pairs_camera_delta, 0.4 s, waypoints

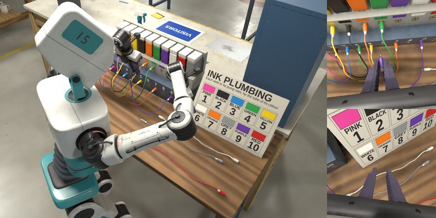R 135 -2 1335, 33 61 72, 26 67 -69, 26. L -145 -200 1487, 18 47 87, 83 41 -39, 13. Base. Camera 1071, 3 -73 -69

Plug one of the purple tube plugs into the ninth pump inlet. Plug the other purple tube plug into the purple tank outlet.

R: position x=+97 y=+80 z=-58 rotation rx=-1.1 ry=+18.4 rz=+17.2 | L: position x=+54 y=+5 z=+19 rotation rx=+0.1 ry=+1.5 rz=+1.3 grip=-13 | base forward=+0 left=+0 turn_left=+0.0
